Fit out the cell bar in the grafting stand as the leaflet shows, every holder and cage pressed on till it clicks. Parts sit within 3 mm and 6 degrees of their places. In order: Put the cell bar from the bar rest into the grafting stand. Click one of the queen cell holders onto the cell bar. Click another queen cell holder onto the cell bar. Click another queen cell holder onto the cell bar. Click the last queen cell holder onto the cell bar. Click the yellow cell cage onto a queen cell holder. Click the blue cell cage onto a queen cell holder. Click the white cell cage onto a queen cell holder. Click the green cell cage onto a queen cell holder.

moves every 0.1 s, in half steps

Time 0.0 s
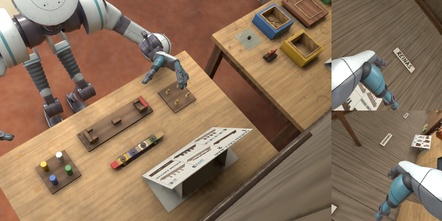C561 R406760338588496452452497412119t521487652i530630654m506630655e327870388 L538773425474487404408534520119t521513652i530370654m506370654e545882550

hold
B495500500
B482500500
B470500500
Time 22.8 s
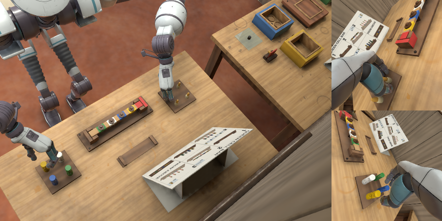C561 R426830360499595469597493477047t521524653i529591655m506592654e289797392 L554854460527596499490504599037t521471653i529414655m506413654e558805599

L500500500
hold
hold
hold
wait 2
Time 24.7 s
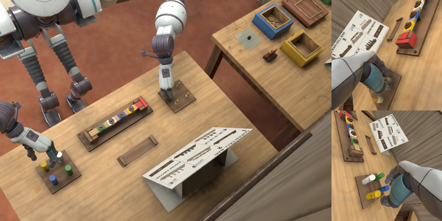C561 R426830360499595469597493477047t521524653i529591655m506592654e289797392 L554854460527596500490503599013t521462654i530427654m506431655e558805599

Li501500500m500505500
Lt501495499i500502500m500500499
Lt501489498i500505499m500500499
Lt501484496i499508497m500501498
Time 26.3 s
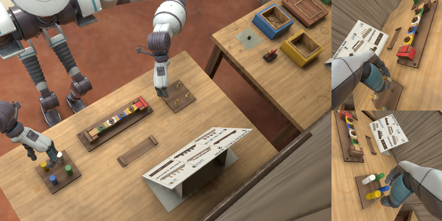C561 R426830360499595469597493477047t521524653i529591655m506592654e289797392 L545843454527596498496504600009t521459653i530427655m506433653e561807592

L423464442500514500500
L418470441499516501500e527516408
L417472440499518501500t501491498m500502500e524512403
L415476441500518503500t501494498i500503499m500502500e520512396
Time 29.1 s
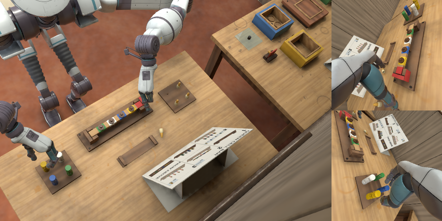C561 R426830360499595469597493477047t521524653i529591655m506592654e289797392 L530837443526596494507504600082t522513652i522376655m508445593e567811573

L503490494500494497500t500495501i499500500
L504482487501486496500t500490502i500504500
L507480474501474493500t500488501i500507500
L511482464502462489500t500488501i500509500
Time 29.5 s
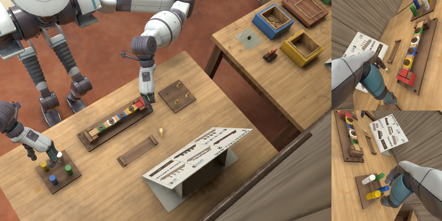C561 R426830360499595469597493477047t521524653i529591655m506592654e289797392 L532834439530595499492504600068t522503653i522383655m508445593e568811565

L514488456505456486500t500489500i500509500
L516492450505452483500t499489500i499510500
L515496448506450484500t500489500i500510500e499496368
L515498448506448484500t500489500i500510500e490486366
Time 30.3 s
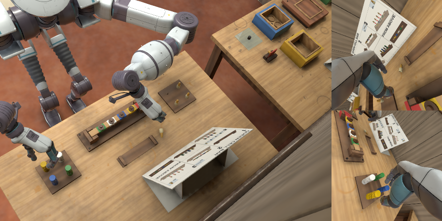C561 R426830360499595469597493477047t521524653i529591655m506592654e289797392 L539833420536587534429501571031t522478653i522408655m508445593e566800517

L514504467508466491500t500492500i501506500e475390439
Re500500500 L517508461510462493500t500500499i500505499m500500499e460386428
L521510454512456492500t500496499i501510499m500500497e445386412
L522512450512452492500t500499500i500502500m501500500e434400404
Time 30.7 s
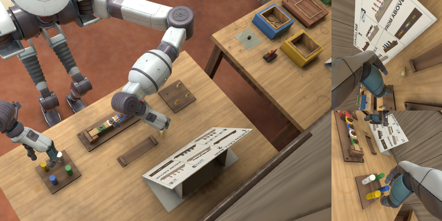C561 R426830360499595469597493477047t521524653i529591655m506592654e289796392 L542835413527581552411501546022t522473653i523415654m508445591e558776500

L522514450513450495500t500498500i500501500m500500501e428426401
L523520451513450495500i500497500e424448400
L525526452514452497500t500499500i500498500e421468400
L524532454513456498500e424490405
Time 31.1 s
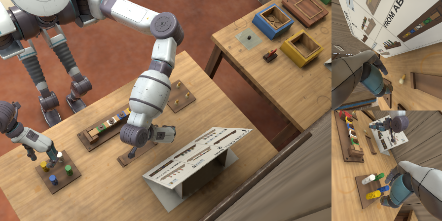C561 R426830360499595469597493477047t521524653i529591655m506592654e289797392 L547840403506574567400500509022t522472653i523413655m508445593e541764478

L520538458511460500500e431512415
L513536471506472500500e452518440
L505528486501488499500e475512468
L503516497500496500500
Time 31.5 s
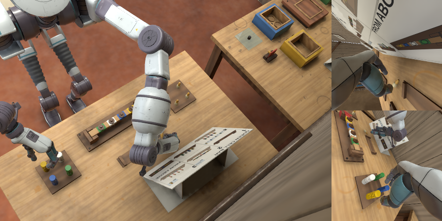C561 R426830360499595469597493477047t521524653i529591655m506592654e289797392 L549847398493571571400500491022t522471653i523413655m508445593e530767464

L500508500
L501504499
hold
hold
hold
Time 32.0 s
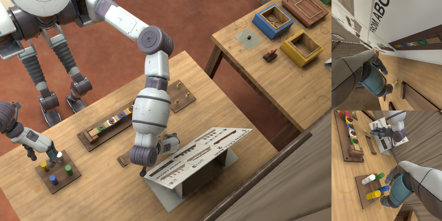C561 R426830360499595469597493477047t521524653i529591655m506592654e289797392 L549847397493571570400500491022t522471653i523413655m508445593e530768464

L498506509500498500500
L497512519500496500500
L498518526
L497522530500498500500e515498514
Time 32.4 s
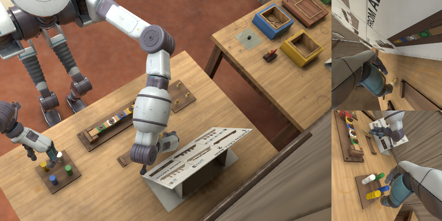C561 R426830360499595469597493477047t521524653i529591655m506592654e289797392 L548850401492571570401500489022t522471653i523413655m508445593e532768466

L496526531
L496526528500498500500
L495524523
L498518517
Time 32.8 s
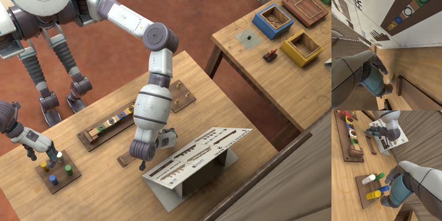C561 R426830360499595469597493477047t521524653i529591655m506592654e289796392 L547855407491571570401500488022t522471653i523413655m508445593e536769469

L500510508
hold
hold
hold
L500504500
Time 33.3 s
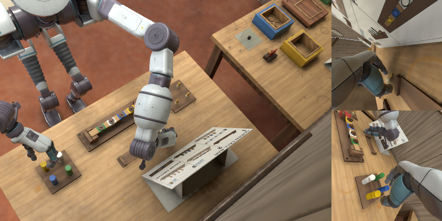C561 R426830360499595469597493477047t521524653i529591655m506592654e289796392 L547856408491571570401500488022t522471653i523413655m508445593e536769470

L500506500
L500506500
L500506500
L500508500
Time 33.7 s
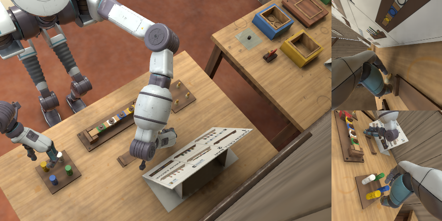C561 R426830360499595469597493477047t521524653i529591655m506592654e289796392 L547858408491571570401500488022t522471653i523413655m508445593e537770470

L500508500
L500500500
hold
hold
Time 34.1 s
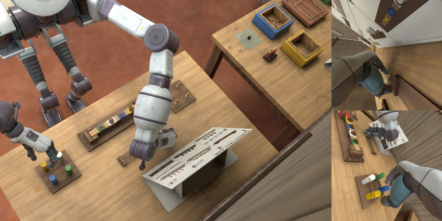C561 R426830360499595469597493477047t521524653i529591655m506592654e289796392 L547858408491571570401500488022t521471653i523413655m508445593e537770470

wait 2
Li499500500
Lt500498500i500503500
L500502500t500496500i500504500
Li501505500
Lt500496500i501505500
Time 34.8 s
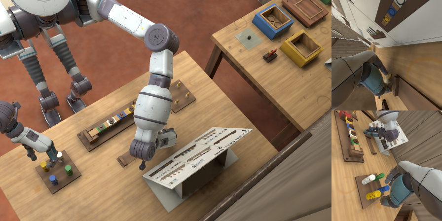C561 R426830360499595469597493477047t521524653i529591655m506592654e289796392 L547858408491571570401500488017t522467653i522415655m508445593e537770470

Lt500497500i501506500
Lt500497500i501506500
Lt500497500i501507499
Lt500497500i501507499
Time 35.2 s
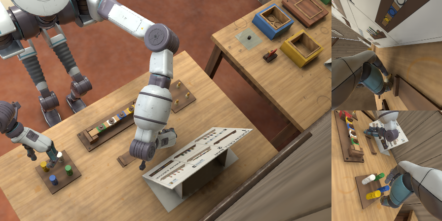C561 R426830360499595469597493477047t521524653i529591655m506592654e289796392 L547858408491571570401500488011t522464653i523419655m508445593e537770470

L499504501t500497500i501507499
Lt500497500i501505500
Lt500497500i501505500
Lt500497500i501506500
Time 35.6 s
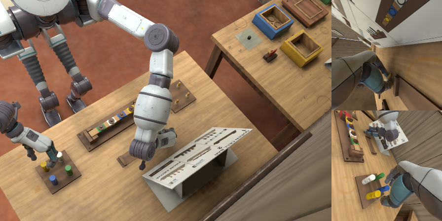C561 R426830360499595469597493477047t521524653i529591655m506592654e289796392 L547857408492571570401500488006t522460653i523422656m508445593e537770470

Lt499497500i501507499
Lt499497500i501508499
Lt500499500i501506499
Lt501495498i502510497m500500498
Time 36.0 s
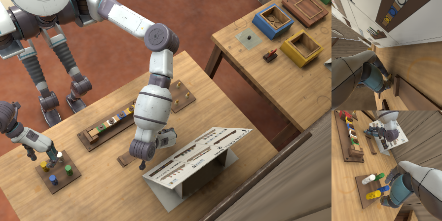C561 R426830360499595469597493477047t521524653i529591655m506592654e289796392 L547857408492571570401500488005t521459653i523424656m508445593e537770470

Lt501490497i502514496m500501496
Lt501489496i502514495
Lt501489497i502514496m500500496
L499502499m500500496
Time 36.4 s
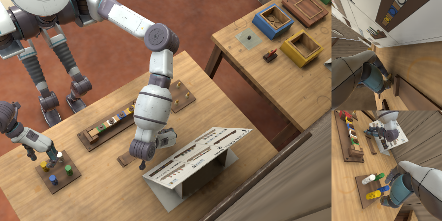C561 R426830360499595469597493477047t521524653i529591655m506592654e289796392 L547857408492571570401500488003t522458653i524425655m508446588e537770470

L499494499m500500496
L499480501t501489497m500500496
L500462503496500499500t501492498i501509497m500500496
L500452506487504499500t501495499i501506498m500500496
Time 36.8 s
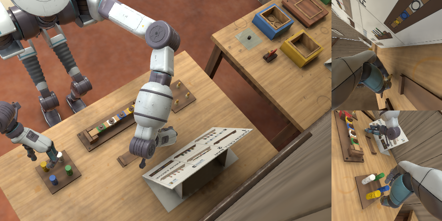C561 R426830360499595469597493477047t521524653i529591655m506592654e289796392 L547852408492572569401500488003t522459653i524426655m508446583e537767471

L499450510474508498500m500499497e523448554
L499458516465508497500t501494498e533446574
L499468518459510497500t501492498i501507498
L502478518457512499500t501491498i501509498m500499499
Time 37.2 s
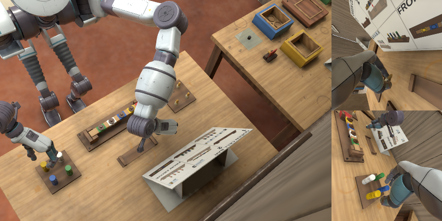C561 R426830360500595469597493477047t521524653i529591655m506592654e289797392 L547844410499588547400500496004t522460653i524426655m508445581e544757486

L502486518456512500500t501490497i502510497m500500498
L499490518455512502500t501489497i502511497
L499494521456512503500t501488497i502512496m500500499e555526605
L501494520456512503500e560554607
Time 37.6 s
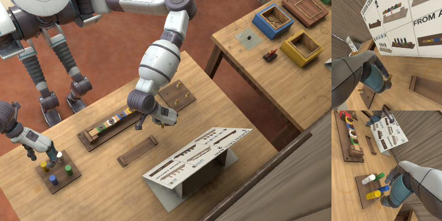C561 R426830360500595469597493477047t521524653i529591655m506592654e289797392 L547842413501599516400500506004t522459653i524427655m508444579e555757508

L504500520456510503500e557566609
L504502520456510506500e546558610
L504506520456512506500e536550612
L504506520455512508500e526546611
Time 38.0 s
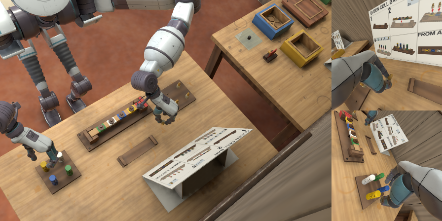C561 R426830360500595469597493477047t521524653i529591655m506592654e289796392 L548842416498598483401500515004t522459653i524427655m508444579e565769532

L504508520456512509500
L504512520456512509500
L505516518455512510500
L505520518457512512500
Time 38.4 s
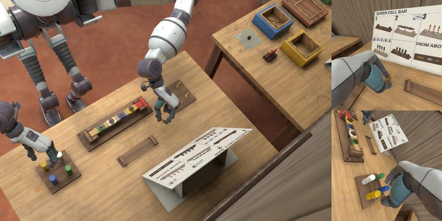C561 R426830360500595469597493477047t521524653i529591655m506592654e289797392 L548844418488588453403500524004t522459653i524427655m508444579e568781555

L506524520455512513500
L506530517458512513500
L505542515462512511500t502487496
L505546513469508510500e490542556
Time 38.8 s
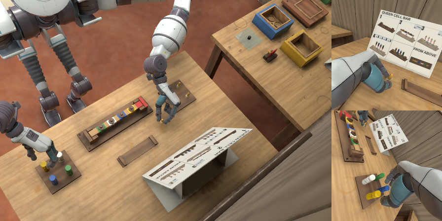C561 R426830360499595469597493477047t521524653i529591655m506592654e289797392 L548850421477570432405500532004t522459653i524427655m508444579e567794574

L503540508483504506500
L503526503494502503500
L503516500t501490497i501510497
L501508499499500501500t501494498i501506498
